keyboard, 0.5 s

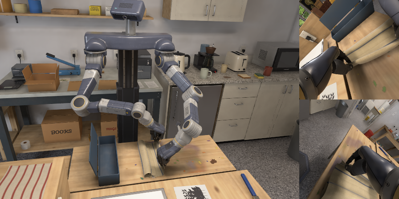R 77 734 984, 0 100 0, 98 0 20, 0, tips 16 39 123, 18 53 125, 7 45 63, -10 43 56, -22 42 51. L 104 734 792, 0 100 0, 98 0 20, 0, tips 15 -41 124, 17 -55 125, 7 -45 63, -10 -43 56, -22 -42 51. Base. Camera 777, 2 44 90, 100 -5 0

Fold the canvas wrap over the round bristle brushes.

R> a26 r28 s5 l1 L> a23 r20 s5 i1 l3
